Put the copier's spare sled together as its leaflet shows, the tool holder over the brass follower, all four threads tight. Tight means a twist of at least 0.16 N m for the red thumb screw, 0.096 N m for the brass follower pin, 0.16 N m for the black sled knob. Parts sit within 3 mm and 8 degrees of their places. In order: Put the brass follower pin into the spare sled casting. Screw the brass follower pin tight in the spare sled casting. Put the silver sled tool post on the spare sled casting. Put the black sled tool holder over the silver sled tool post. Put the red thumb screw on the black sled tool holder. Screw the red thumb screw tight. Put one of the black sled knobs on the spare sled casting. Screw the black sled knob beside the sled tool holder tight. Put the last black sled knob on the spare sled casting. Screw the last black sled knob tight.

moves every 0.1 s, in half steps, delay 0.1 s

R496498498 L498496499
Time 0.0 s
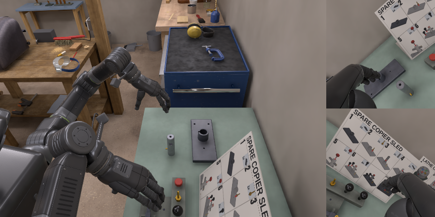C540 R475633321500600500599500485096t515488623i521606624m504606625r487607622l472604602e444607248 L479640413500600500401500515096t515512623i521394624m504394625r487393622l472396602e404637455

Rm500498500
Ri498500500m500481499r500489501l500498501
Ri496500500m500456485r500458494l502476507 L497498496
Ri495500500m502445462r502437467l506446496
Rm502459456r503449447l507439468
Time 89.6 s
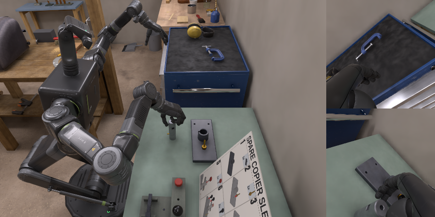C540 R498676430500600500598500520034t515522625i523570626m507571625r490540566l479539559e452644349 L477640564500600500400500503096t515512623i521394624m504394625r487393622l472396602e398637596

Rt500505500i500493500m500495500
Rt500500499i500493500m500495500
Ri500493500m500495500
Ri500499499m500495500
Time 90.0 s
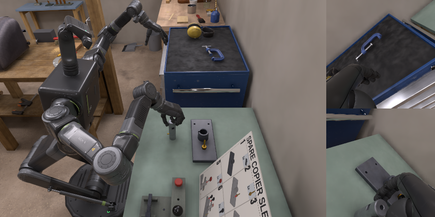C540 R498676430500600500598500520026t515522624i524563627m507565626r490540566l479539559e452644349 L477640564500600500400500503096t515512623i521394624m504394625r487393622l472396602e398637596

Rm500494500
Ri500496499m500499500
Rt501514497i499489497m499495497r500500498l500500499
Rt502524494i498485496m499490495r500500497l500500497
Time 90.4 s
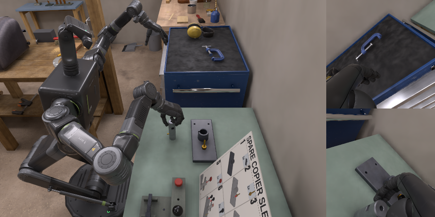C540 R498676429500600500598500520025t515522624i524561626m507562626r490540566l479539559e452644349 L477640564500600500400500503096t515512623i521394624m504394625r487393622l472396602e398637596

Rt502526493m499489495l501500497
R501486498i497486495r500500497
R504466497500504500500r500500497l501501498
R523442494501510498500t502525493i497485495m500488495l500500498
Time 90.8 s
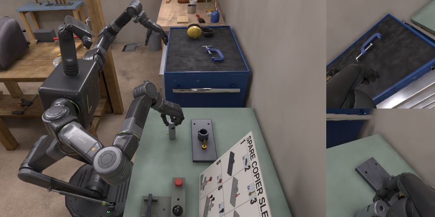C540 R499674429500600500598500519022t515524624i524560626m506562625r490540562l479540556e452643350 L478640564500600500400500503096t515512623i521394624m504394625r487393622l472396602e398637596

R549426492501516498500t503529491i497483494m500487494r500500497l500500498
R574426488500520500500t504532489i497482493m499485493l500500498
R589436485500522500500t505534487i496482492r500501497l500501498
R596452484500522500500m499484492l500501498
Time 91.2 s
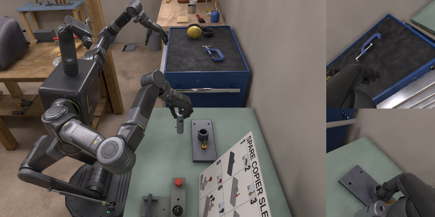C540 R512661427499600500600501506021t514524624i526558626m506562625r490541559l479540553e457636356 L477640564500600500400500503096t515512623i521394624m504394625r487393622l472396602e398637596

R597464483499522497500r500501498l500501498
R585478483499520497500
R564494486499514497500m498484492r499501498l500501499
R539504491501508498500
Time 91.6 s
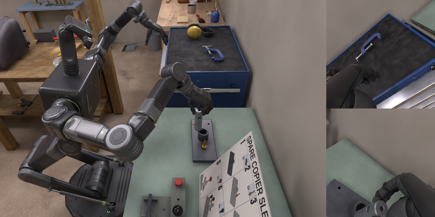C540 R530657425499600500600501493021t514524624i525559626m508562625r490542557l478541551e461633364 L478640564500600500400500503096t515512623i521394624m504394625r487393622l472396602e398638596

hold
R501496498
Rt507533487i496482492r500501500
hold
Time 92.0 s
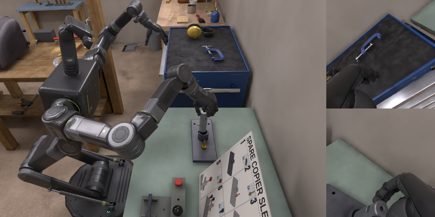C540 R532658424500600500600500491021t514524624i525559626m507562625r490542556l478542551e462633365 L477640564500600500400500503096t515512623i521394624m504394625r487393622l472396602e398638596

hold
R501498498500506500500
R501502498501510498500
R501504498501512498500
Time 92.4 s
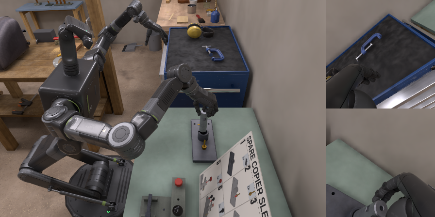C540 R533659424500600500599500488021t515525624i526559626m507562625r490543556l478542551e462634366 L478640564500600500400500503096t515512623i521394624m504394625r487393622l472396602e398638596

R501504498499512497500
R501504498498510499500
R498506499500506500500
R498506499t505533488i494481492
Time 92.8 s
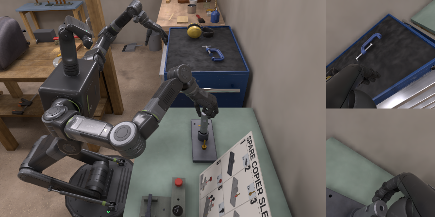C540 R533661424501600500598499481021t516525624i526559626m507562625r490543556l478542551e463634367 L478640564500600500400500503096t515512623i521394624m504394625r487393622l472396602e398638596

R497506496
R497506496
R497506496
R498504499m499486493
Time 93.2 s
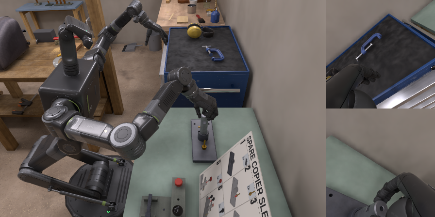C540 R533663424501600500598499481021t517524624i522560626m506561625r490543556l478542551e462635366 L477640564500600500400500503096t515512623i521394624m504394625r487393622l472396602e398638596

R498504499
R498504499
R496506498
R496506498t502533487
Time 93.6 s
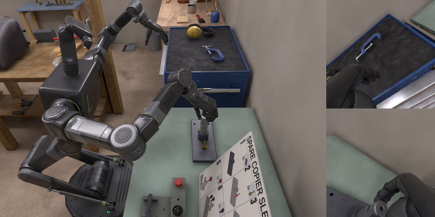C540 R533666424501600500598499481021t517524624i522560626m506561625r490543556l478542551e462637366 L477640564500600500400500503096t515512623i521394624m504394625r487393622l472396602e398638596

R496506498
R498504499
R498504499
R498504499
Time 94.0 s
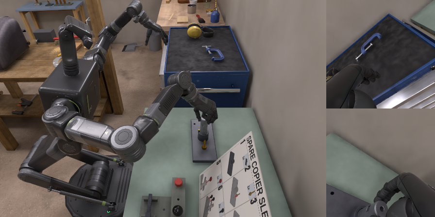C540 R533668424501600500598499481021t516524624i522560626m506561625r490543556l478542551e462638366 L478640564500600500400500503096t515512623i521394624m504394625r487393622l472396602e398638596

R496506498t501533488
R497506496
R497506496
R496504498
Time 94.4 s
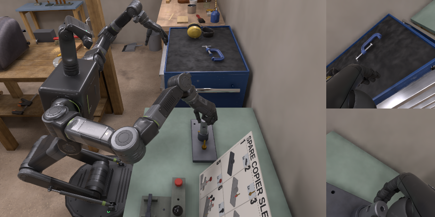C540 R533670424501600500598499481021t515525624i522560626m506562625r490543556l478542551e462639365 L477640564500600500400500503096t515512623i521394624m504394625r487393622l472396602e398638596

R496504498
hold
hold
R498494499
hold
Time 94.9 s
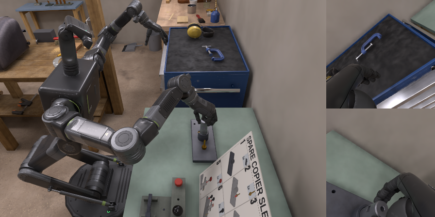C540 R533671424501600500598499481021t515525624i522560626m506562625r490543556l478542551e462639365 L477640564500600500400500503096t515512623i521394624m504394625r487393622l472396602e398637596

hold
hold
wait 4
R496498498t501523494i499486495m500490496
Rt500507499i500496499m500497499
